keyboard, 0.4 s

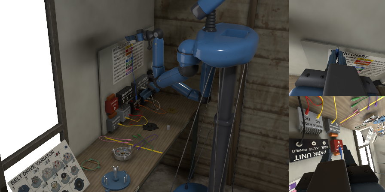R -3 1005 2234, -78 50 -38, 43 0 -90, 40. L -102 562 2203, -87 25 42, 44 0 90, 11. Base. Camera 1256, 0 41 91, 100 -1 0

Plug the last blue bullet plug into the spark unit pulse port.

L> x11
